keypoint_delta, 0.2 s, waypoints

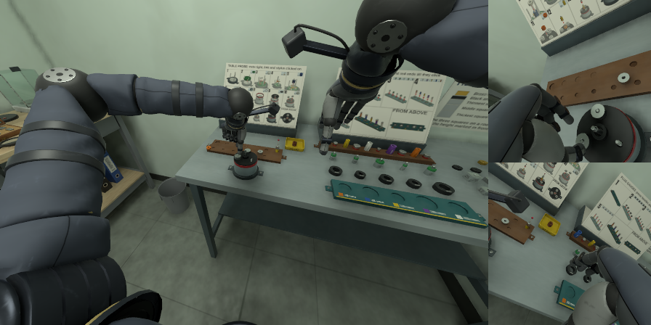R 179 179 321, 0 100 0, 37 0 93, 96, tips 15 -12 123, 21 106 124, 4 106 125, -13 107 122, -28 104 102. L -20 330 503, 0 100 0, 20 0 -98, 17, tips 15 -24 125, 15 -69 126, 6 -43 74, -10 -41 66, -22 -39 60. Camera 449, 0 62 78, 100 0 0

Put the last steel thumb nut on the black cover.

R501500500 L521488525495500504505500496t501499499i500501500m500500499r500500500l500500500
